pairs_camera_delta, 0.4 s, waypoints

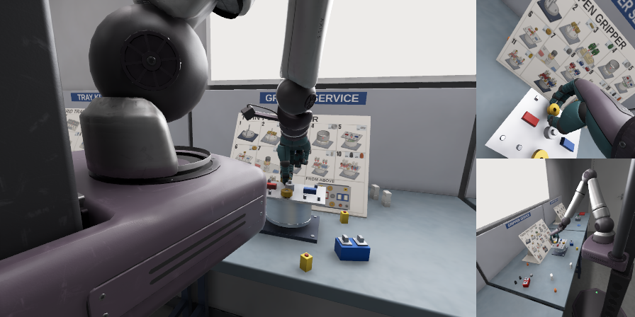R 124 51 652, -2 97 22, 25 -21 94, 19, tips 13 29 124, 23 63 125, 5 63 125, -10 42 56, -22 42 51. Base. Camera 311, 1 -97 -23

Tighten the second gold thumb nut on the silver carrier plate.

position x=+1 y=-1 z=+1 rotation rx=-0.2 ry=+39.1 rz=+8.7 grip=-15 thumb thumb_x=+3 thumb_y=+21 thumb_z=-7 index index_x=-1 index_y=-9 index_z=-3 middle middle_x=+0 middle_y=-9 middle_z=-3 ring ring_x=+0 ring_y=+0 ring_z=+0 little little_x=+0 little_y=+0 little_z=+0 | base forward=+0 left=+0 turn_left=+0.0
